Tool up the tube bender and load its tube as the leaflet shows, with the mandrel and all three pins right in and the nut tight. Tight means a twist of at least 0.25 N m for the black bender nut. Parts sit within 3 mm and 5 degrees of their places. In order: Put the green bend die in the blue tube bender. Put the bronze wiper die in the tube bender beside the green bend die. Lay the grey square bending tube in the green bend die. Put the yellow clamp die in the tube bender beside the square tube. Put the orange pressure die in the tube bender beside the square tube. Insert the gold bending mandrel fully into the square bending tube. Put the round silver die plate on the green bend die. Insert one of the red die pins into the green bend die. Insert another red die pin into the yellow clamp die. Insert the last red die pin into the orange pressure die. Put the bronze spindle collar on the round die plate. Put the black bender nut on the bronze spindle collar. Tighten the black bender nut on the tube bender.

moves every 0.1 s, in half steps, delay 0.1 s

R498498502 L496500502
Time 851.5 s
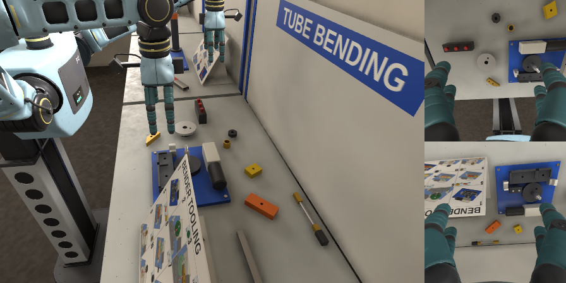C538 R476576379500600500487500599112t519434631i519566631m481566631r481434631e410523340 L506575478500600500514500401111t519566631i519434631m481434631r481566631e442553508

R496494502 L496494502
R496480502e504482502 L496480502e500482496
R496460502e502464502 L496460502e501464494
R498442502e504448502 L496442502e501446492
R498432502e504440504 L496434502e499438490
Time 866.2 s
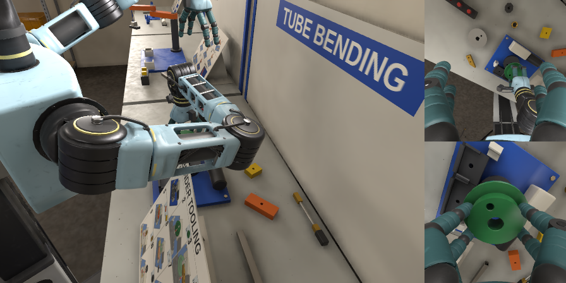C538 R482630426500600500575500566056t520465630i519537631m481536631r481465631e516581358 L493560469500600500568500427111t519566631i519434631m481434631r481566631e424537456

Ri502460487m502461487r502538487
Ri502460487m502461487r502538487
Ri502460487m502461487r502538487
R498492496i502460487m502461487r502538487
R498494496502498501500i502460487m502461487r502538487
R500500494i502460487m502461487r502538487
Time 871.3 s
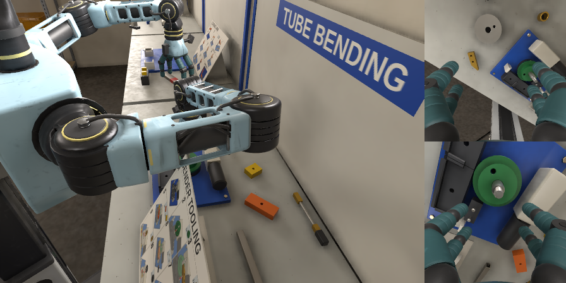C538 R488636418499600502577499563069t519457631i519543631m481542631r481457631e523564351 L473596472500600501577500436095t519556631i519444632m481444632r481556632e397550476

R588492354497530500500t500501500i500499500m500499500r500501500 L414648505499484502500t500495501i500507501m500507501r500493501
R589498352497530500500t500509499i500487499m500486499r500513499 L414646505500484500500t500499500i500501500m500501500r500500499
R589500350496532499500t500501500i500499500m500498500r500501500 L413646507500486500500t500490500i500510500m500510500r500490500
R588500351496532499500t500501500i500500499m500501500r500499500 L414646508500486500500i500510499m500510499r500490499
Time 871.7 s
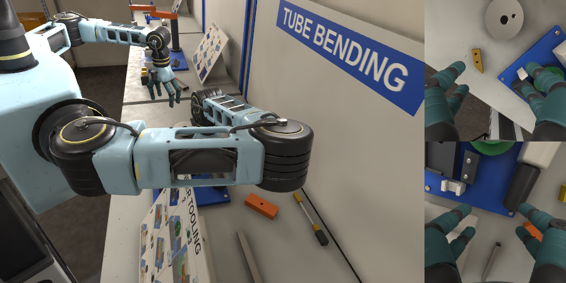C538 R501634397499600502586499551060t519462631i519538631m481538631r481463631e528561326 L460619473500600500582500442077t519547632i519453632m481453632r481547632e383559480

R588502351496532499500t500501500i500498500m500499500r500502500 L417644508500486500500t500489500i500510500m500510500r500489500e440544496
R588508354497530500500t500510499i500485498m500485498r500515498 L427636506498488499500t500495500i500504500m500504500r500496500e454536495
R584522359497528500500t500505500i500495500m500495500r500505500 L441618505500490500500t500499500i500501500m500501500r500499500e470530495
R575546375497526500500t500508499i500490498m500490498r500510498 L462590502t500493498i500512498m500512498r500488498
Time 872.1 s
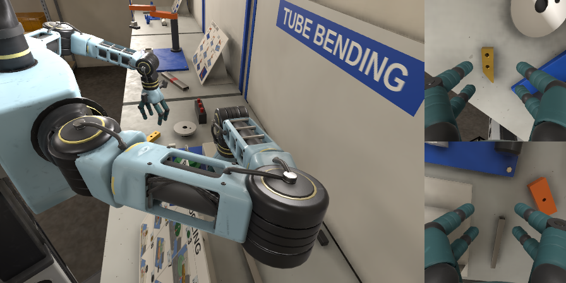C538 R516634372500600502594500534046t519468631i519530631m481529630r481471631e523562300 L446644475500600500586500449055t519535631i519463632m481463632r481537631e373567479

R561572394496522499500t500499501i500504501m500504501r500496501 L479560500t500498500i500502500m500502500r500498500
R544590424496516499500 Lt500501500i500501500m500501500r500499500
R526594451i500505501r500495501
R512578474t500499500 L497504500t500501500
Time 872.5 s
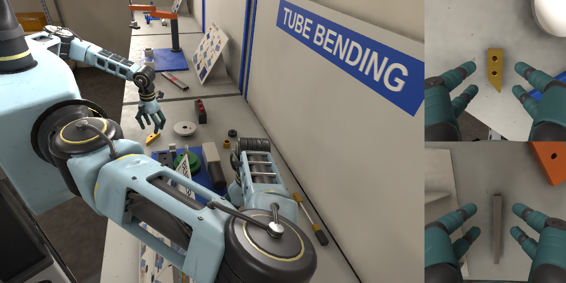C538 R525643358499600501597500524045t519469631i519530631m481530631r481471631e515565285 L443653475500600500587500451049t519533631i519467631m481467631r481533631e371570479

R503556487
R500530494501502498500
hold
hold
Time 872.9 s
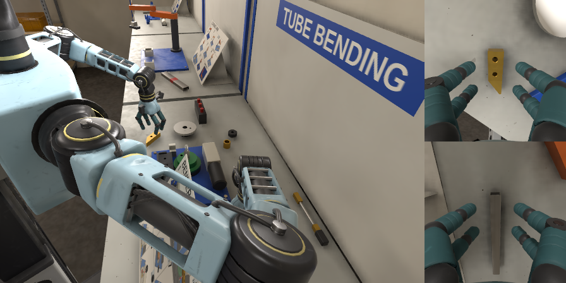C538 R527653355500600500598500522048t519468631i519532631m481532631r481469631e516566286 L442654475500600500587500451051t519534631i519467631m481467631r481534631e371570479

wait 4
R500500500
hold
hold
hold
